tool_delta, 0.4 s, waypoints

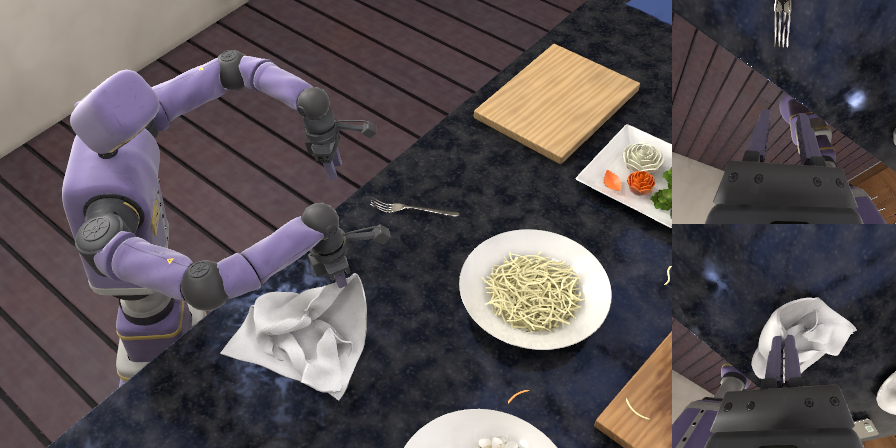R -75 1297 988, 14 99 5, 33 0 -94, 2. L -88 1317 1302, 17 98 -5, -24 0 -97, 30. Camera 1440, -5 75 65, 100 6 0

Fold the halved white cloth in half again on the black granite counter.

R500539537501506492498 L500500500
